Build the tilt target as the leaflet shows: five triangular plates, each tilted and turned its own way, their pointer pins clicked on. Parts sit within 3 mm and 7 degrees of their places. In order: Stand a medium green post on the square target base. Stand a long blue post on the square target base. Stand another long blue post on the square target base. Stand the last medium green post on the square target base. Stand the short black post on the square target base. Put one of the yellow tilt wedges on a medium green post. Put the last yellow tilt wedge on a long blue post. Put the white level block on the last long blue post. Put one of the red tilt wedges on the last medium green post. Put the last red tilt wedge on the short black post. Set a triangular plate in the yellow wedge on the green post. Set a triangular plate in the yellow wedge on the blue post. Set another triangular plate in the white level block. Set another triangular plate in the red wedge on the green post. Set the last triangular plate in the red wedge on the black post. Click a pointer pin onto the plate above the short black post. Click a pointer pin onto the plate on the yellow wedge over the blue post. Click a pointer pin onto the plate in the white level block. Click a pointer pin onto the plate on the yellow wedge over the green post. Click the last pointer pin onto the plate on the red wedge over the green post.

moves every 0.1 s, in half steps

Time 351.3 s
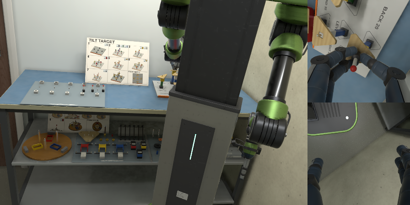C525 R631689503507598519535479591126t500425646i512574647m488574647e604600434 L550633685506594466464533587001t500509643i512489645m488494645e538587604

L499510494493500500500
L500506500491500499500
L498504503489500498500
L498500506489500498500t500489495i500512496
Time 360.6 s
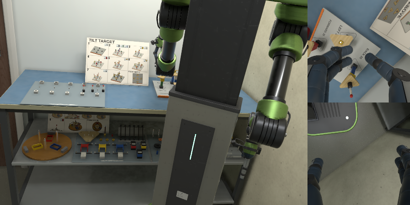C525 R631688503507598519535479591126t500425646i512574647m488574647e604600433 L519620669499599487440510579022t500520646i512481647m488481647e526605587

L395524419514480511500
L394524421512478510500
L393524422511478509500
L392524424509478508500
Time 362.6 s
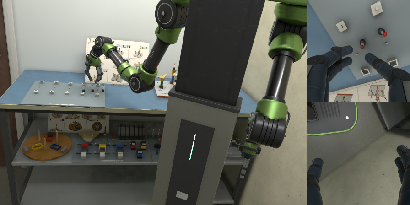C525 R631688503508598519535479591126t500425646i512574647m488574647e604600433 L425645616507600497407507536021t500520646i512481647m488481647e498616556

L489506495500500500500
hold
hold
hold
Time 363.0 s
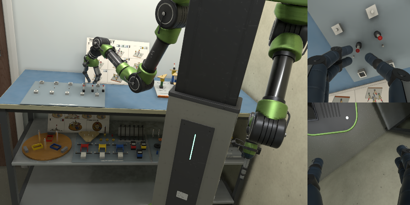C525 R631688503508598519535479591126t500425646i512574647m488574647e604600433 L424646615507600497407507535021t500520646i512481647m488481647e497616556

hold
hold
L504498500
hold
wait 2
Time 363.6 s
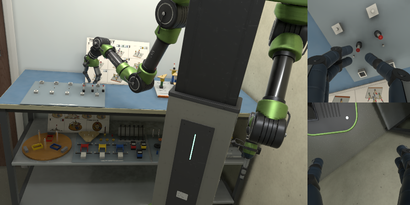C525 R631688503508598519535479591126t500425646i512574647m488574647e604600433 L424646616507600497407507535021t500520646i512481647m488481647e497616556

L501510498
L501524498
L503542499
L503552499
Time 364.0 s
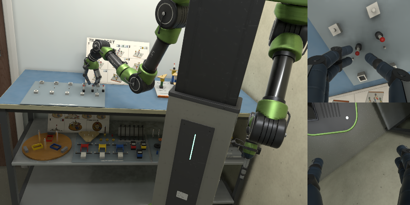C525 R631688503508598519535479591126t500425646i512574647m488574647e604600433 L424651616507600497407507535021t500520646i512481647m488481647e498617555

L503554499
L501546498
L501532498
L501520498
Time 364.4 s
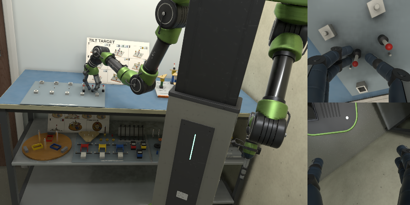C525 R631688503507598519535479591126t500425646i512574647m488574647e604600433 L424658616507600497407507536021t500520646i512481647m488481647e499617554

hold
hold
hold
Lt500495500i500506500m500506500
hold
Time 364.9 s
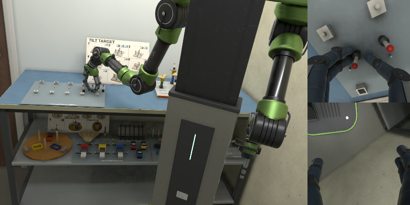C525 R631688503507598519535479591126t500425646i512574647m488574647e604600433 L424659616507600497407507536018t500518646i512483647m488483647e500618554

Lt500494500i500506500m500506500
Lt500494500i500506500m500506500
Lt500498499i500502499m500503499
Lt500493497i500506497m500507497
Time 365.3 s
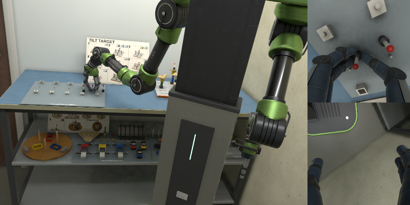C525 R631688503508598519535479591126t500425646i512574647m488574647e604600433 L424659616507600497407507535008t500513646i512488647m488488647e500618554

Lt500489495i500509496m500509496
Lt500488495i500509497
Lt500487494i500511496m500510496
hold
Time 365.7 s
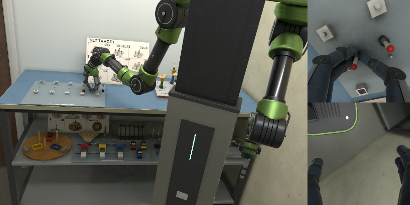C525 R631688503508598519535479591126t500425646i512574647m488574647e604600433 L424659616507600497407507535003t500510644i512490646m488491646e500618554

hold
L503486499t500489495
L503472499502500501500
L509450501502502504500
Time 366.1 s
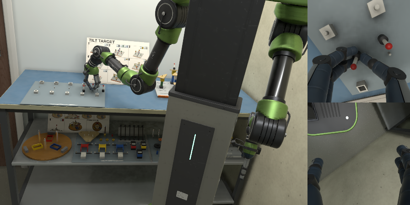C525 R631688503508598519535479591126t500425646i512574647m488574647e604600433 L424657616506600498407507536003t500510644i512490646m488491646e499617554

L520434506505502508500
L546420517505506510500
L573416527506510513500
L597424538506514513500
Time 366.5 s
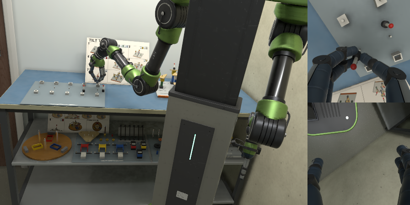C525 R631688503508598519535479591126t500425646i512574647m488574647e604600433 L430645618501600500408500539003t500510644i512490646m488491646e503618553

L611438542507516512500
L619450545506518509500
L621460544507518507500
L623466545507518504500
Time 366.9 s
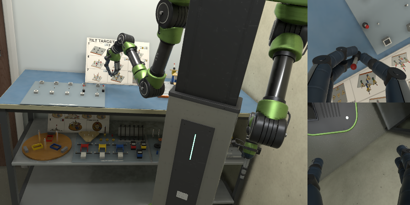C525 R631688503508598519535479591126t500425646i512574647m488574647e604600433 L453635628493600505413492549003t500510644i512490646m488491646e511620551

L623472545506516502500
L624474544504516500500
L624476544506518499500
L624478544504518498500
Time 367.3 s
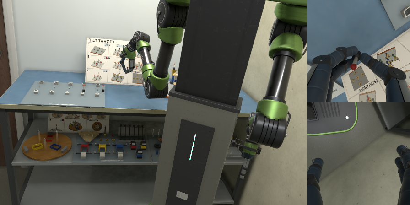C525 R631688503507598519535479591126t500425646i512574647m488574647e604600433 L474630636493599509419489557003t500510644i512490646m488491646e516621551

L626480545502518494500
L626482545499518494500
L626484545498518492500
L624484544495518492500
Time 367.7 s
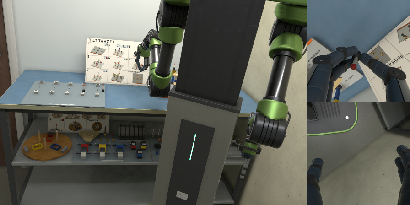C525 R631688503507598519535479591126t500425646i512574647m488574647e604600433 L497627644497600509425492566003t500510644i512490646m488491646e520620555

L624484544494516491500
L627484543491518492500t500490496m500508497
L627486543489518491500
L627486543488518490500
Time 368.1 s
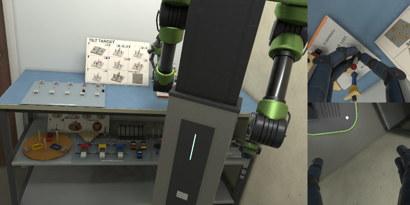C525 R631688503507598519535479591126t500425646i512574647m488574647e604600433 L519625652502600503432499574003t500510644i512490646m488491646e525617564

L625488542487516491500
L626488540485514493500i500511495
L625490539484512495500t500490496
L618492535487508494500
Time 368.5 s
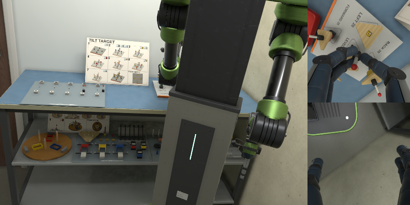C525 R631688503507598519535479591126t500425646i512574647m488574647e604600433 L541623660506600494439509579003t500510644i512490646m488491646e532612576

L607496530490504496500
L583504519495502497500
L559512512
L530512505
